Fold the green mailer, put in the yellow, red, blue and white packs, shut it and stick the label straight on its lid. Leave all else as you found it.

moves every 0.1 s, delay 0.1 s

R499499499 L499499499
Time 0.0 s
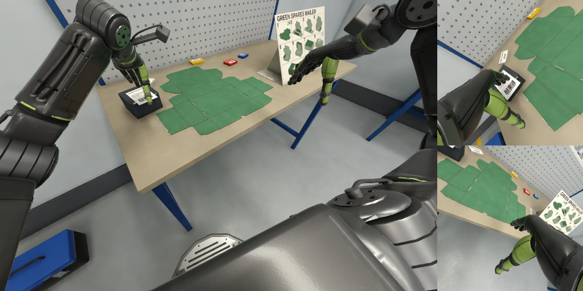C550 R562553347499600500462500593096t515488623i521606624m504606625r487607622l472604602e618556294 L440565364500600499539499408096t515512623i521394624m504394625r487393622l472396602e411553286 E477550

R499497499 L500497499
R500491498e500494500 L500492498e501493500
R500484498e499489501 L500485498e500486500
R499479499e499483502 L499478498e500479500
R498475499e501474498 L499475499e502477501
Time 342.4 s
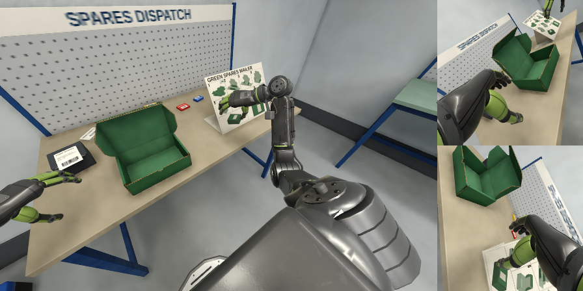C545 R515589388479589540404473508079t515500625i521594626m504594625r487595622l472595607e558607323 L395596296508590542484543411080t515501624i521406625m504406626r487405622l473404607e380578182 E465545

B512476550
B514472558
B516468564
B518465570
B519464574
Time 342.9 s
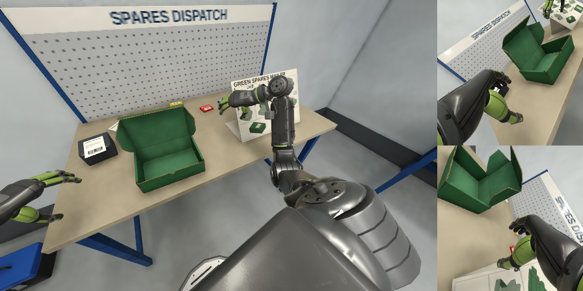C545 R515589388478589540404473508079t515500625i521594626m504594625r487595622l472595607e558607323 L395596296508590542484543411080t515501624i521406625m504406626r487405622l473404607e380578181 E465545

B519463577
B520462579
B520462579
B519463578
B518464575
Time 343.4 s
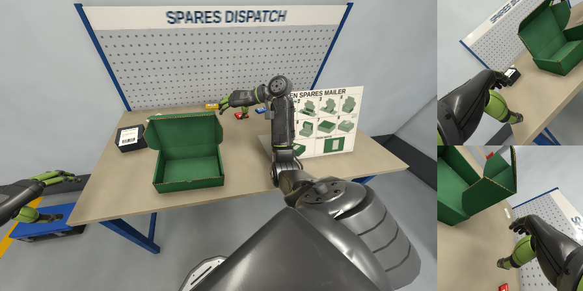C545 R514589388478589540404473508079t515500625i521594626m504594625r487595622l472595607e557607322 L395596296508590542484543411080t515501624i521406625m504406626r487405622l473404607e380578181 E465545

B518465571
B517468565
B514472558
B512475552
B510479543
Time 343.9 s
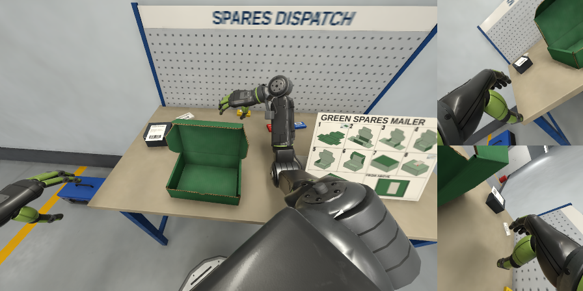C545 R515589388478589540404473508079t515500625i521594626m504594625r487595622l472595607e557607322 L395596296508591542484543411080t515501624i521406625m504406626r487405622l473404607e380578180 E465545

B508483533
B505488523
B503494513
hold
hold
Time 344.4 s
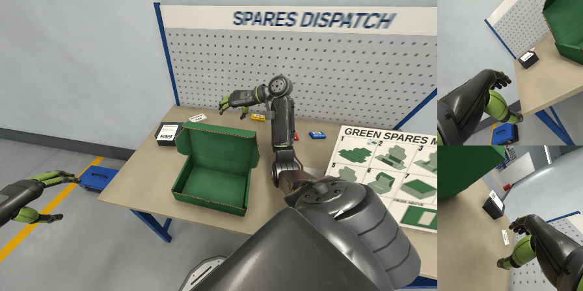C545 R515589388478589540404473508079t515500625i521594626m504594625r487595622l472595607e557607321 L395596295508590542484543411080t515501624i521406625m504406626r487405622l473404607e379577180 E465545

hold
hold
hold
R513506516502501498500t500496500i500504499m500504500r500504500l500503499
R524511530504503496500t500493500i500507499m500507500r500507500l500505498
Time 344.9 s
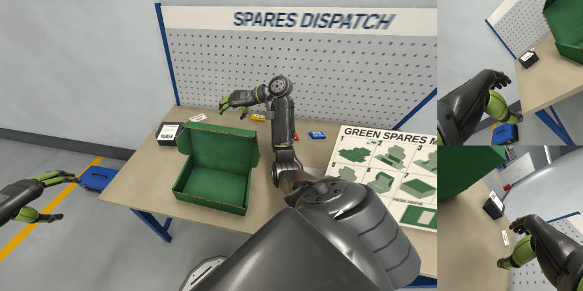C545 R515590389479589540404474508080t515499625i521594626m504594625r487595622l472596607e558607322 L395596296508590542484543411080t515501624i521406625m504406626r487405622l473404607e380578181 E465545

R529513535505504496500
R529513535505504495500t500496499i500505500m500505500r500505500l500504498
R530513534505504495500t500496499i500505500m500505500r500505500l500504498
R530513533506504495500t500495498i500505499m500506500r500505500l500504498
R531514533506504494500t500496499
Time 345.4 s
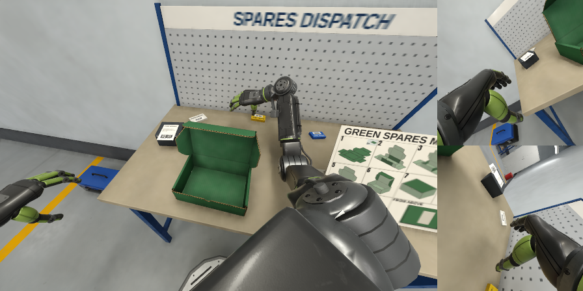C545 R531598408490587548403481513096t515491624i521604625m504603625r487604622l472603603e564602325 L395596296508590542484543411080t515501624i521406625m504406626r487405622l473404607e380578181 E465545

R531514532506504494500e504489507
R532513531506504494500e503488507
R533514531507504493500e504487507
R534514530507504493500e504487507
R534514528507505493500
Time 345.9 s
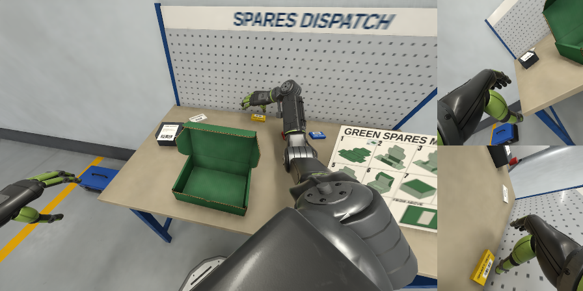C545 R551607428505581559402492518096t515488623i521604625m504607625r487607622l472604602e567593329 L395596296508590542484543411080t515501624i521406625m504406626r487405622l473404607e380578180 E465545

R534514527507505492500
R532513525507504492500
R520507515505503495500
R507501504
hold
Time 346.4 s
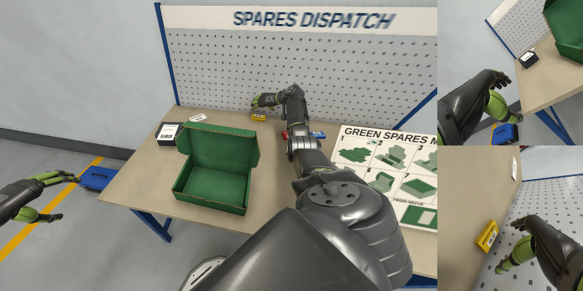C545 R565613439516575565403500524096t515488623i521604625m504607625r487607622l472604602e568587332 L395596296508590542484543411080t515501624i521406625m504406626r487405622l473404607e380577180 E465545

hold
hold
hold
R499498499
R498498499
hold
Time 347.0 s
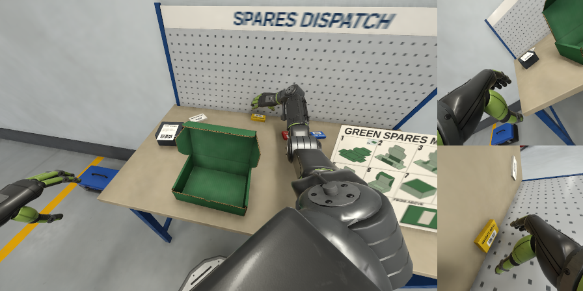C545 R565613439516574565403500524096t515488623i521604625m504607625r487607622l472604602e568587333 L395596296508590542484543411080t515501624i521406625m504406626r487405622l473404607e380578180 E465545

hold
hold
R495509504502502500500
R491520509503503500500
R491527508502502499500
R495525504502502499500
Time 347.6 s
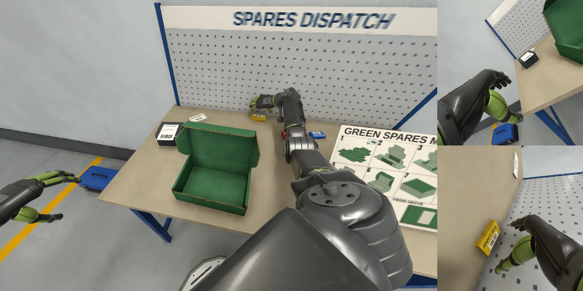C545 R562619442518573566404500527096t515488623i521604625m504607625r487607622l472604602e564588333 L395596296508590542484543411080t515501624i521406625m504406626r487405622l473404607e380578181 E465545

R498520500501501500500
R500514498
R501510499
R500509499
R499504499
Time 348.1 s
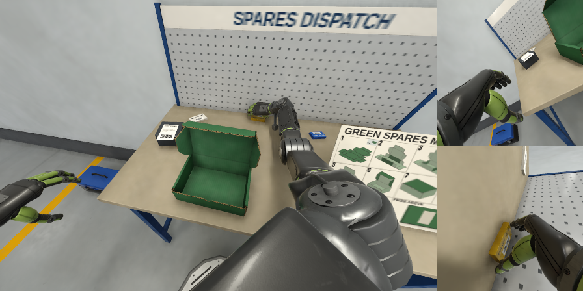C545 R561628442519572567404500528096t515488623i521604625m504607625r487607622l472604602e563590333 L395596296508590542484543411080t515501624i521406625m504406626r487405622l473404607e380577181 E465545

hold
R500499498
hold
Rt500505501i501495501m500494500r500494500l500496502
Rt500511501i501488501m500488500r500488500l500491505
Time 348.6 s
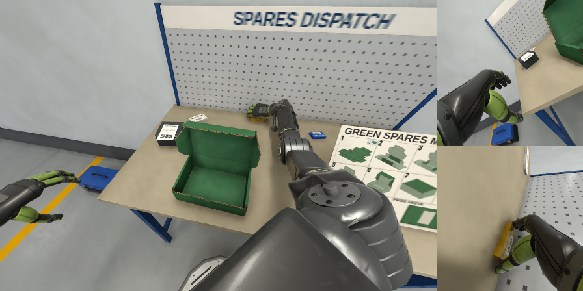C545 R561630442519572567404500528096t515488623i520604625m504607625r487607622l472604602e563590333 L395596296508590542484543411080t515501624i521406625m504406626r487405622l473404607e380577181 E465545

Rt500512501m500488500l500490505
Rt500511500m500488500r500489500l500495502
Rt500499500i501505499m500495500r500496500l500496502
Rt500509501i500496501m500498500r500496500
Rt500529500i500486501m501494500
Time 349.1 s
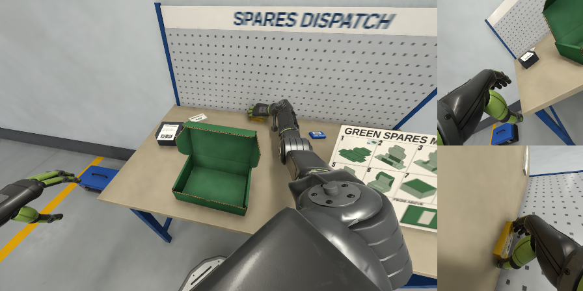C545 R561629442519572567404499528082t516498624i520596625m504594625r487592622l473592608e563590333 L395596296508590542484543411080t515501624i521406625m504406626r487405622l473404607e380578181 E465545

Rt502548494i500473500m501489499
Rt503551491i500471499m501485499
Rm501483499r500499500l500499500
R500498499i500470499
R499491497i499469499m501485499
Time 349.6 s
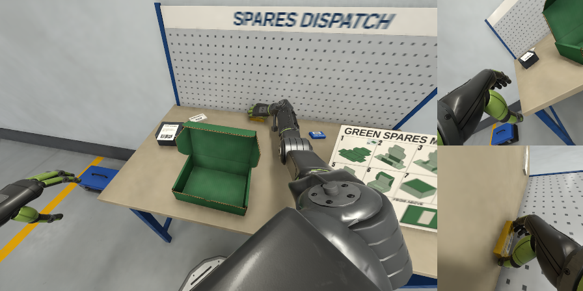C545 R561629443519572567404499528076t515503625i521596625m503593625r487590622l473591608e563590333 L395596296508590542484543411080t515501624i521406625m504406626r487405622l473404607e380578181 E465545

R498483495
R499477494
R500477494
R500484496
hold
